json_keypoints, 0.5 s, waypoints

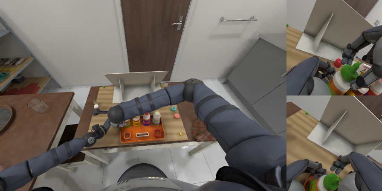R 444 76 143, 0 0 -100, 99 -16 0, 46, tips 15 15 124, 24 75 125, 7 76 125, -10 42 58, -22 41 53. L 443 82 87, 11 -93 -35, -99 -12 0, 39, tips 15 -17 124, 21 -71 126, 4 -71 126, -12 -69 121, -28 -88 110. Base. Camera 127 -7 700, 63 -6 -77, -9 -100 0
{"right": {"points": [444.1, 75.7, 263.1, 411.5, 81.1, 143.1, 476.3, 70.8, 143.0], "thumb": [14.9, 15.2, 124.2], "index": [24.0, 75.5, 125.1], "middle": [6.5, 76.2, 124.7], "ring": [-10.3, 42.0, 58.0], "little": [-22.0, 40.8, 52.5]}, "left": {"points": [429.8, 193.0, 129.8, 413.9, 78.1, 87.4, 472.0, 85.0, 87.3], "thumb": [15.0, -17.4, 124.5], "index": [21.1, -70.9, 125.7], "middle": [4.1, -70.9, 125.6], "ring": [-12.4, -68.9, 121.3], "little": [-27.6, -87.8, 109.7]}, "base": [0.0, 0.0, 0.000]}

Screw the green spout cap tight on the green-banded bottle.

{"right": {"points": [442.8, 78.4, 262.7, 423.3, 50.0, 143.0, 461.4, 105.4, 142.5], "thumb": [14.9, 15.6, 124.4], "index": [23.9, 77.1, 125.0], "middle": [6.6, 77.3, 125.6], "ring": [-9.3, 39.6, 64.1], "little": [-20.8, 38.3, 57.6]}, "left": {"points": [429.6, 193.2, 129.7, 421.1, 79.1, 87.4, 464.2, 84.2, 87.2], "thumb": [16.5, -46.4, 117.3], "index": [20.8, -54.1, 120.5], "middle": [4.5, -60.1, 122.3], "ring": [-12.1, -64.1, 120.4], "little": [-27.7, -88.9, 109.6]}, "base": [-0.2, 0.0, 0.000]}
